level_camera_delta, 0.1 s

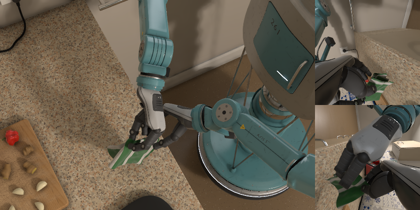R -11 1055 419, -56 71 -43, 49 -14 -86, 1, tips 16 41 123, 21 56 124, 4 56 125. L 37 1089 444, -64 61 -46, 49 -13 -86, 28, tips 15 -25 124, 21 -69 126, 4 -68 125. Camera 2094, 4 90 44, 100 -4 0

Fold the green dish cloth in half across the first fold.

R500497500497502518499t501504499i500497499m500499500 L495505496497502519501t500501500i500500500m500500500
